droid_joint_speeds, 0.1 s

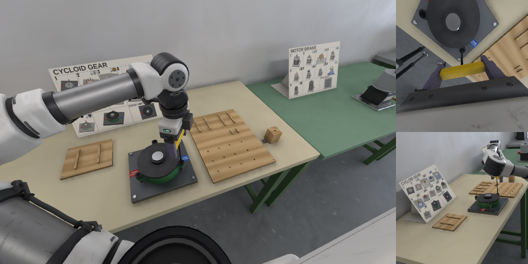R joints -56 110 70 129 62 92 -133, 568 -80 160, 0 0 -100, 83 -55 -1, 84. Torso joints 605. Base. Camera 246 -27 535, 66 -24 -72, -34 -94 0

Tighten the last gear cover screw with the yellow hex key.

[0.03, -0.05, 0.04, 0.03, 0.07, 0.01, 0.18, 0.33, -0.001, 0.000, 0.000, 0.00]
